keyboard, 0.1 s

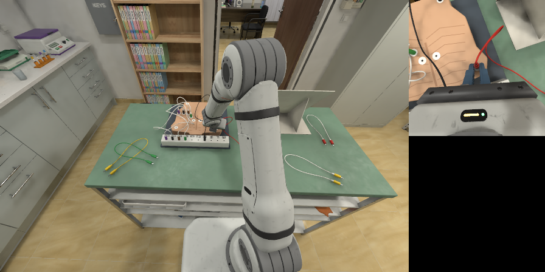R 66 620 628, 17 82 55, 96 -1 -28, 11. Base. Head 0 48. Camera 690, 0 74 67, 100 0 0

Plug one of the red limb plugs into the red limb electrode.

> f3 x11
